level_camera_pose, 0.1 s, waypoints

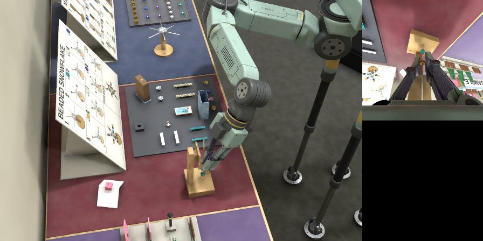R 68 1022 738, -44 86 -25, 49 0 -87, 12. Base. Camera 1110, 0 75 66, 100 0 0
R517755434456586475549500413012 B500500500

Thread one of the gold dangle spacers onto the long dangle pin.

R517762434456587475549500413010 B500499500
